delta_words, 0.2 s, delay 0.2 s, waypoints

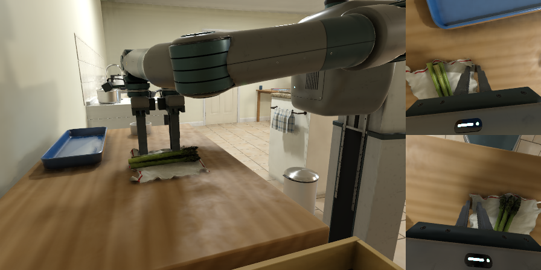R -93 222 739, 1 100 0, 30 0 -95, 21. L -188 222 710, 0 100 0, -29 0 96, 21. Base. Camera 235, 0 24 97, 100 2 0

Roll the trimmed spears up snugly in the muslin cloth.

R down 4 ccw 1 L down 4 tipaway 0
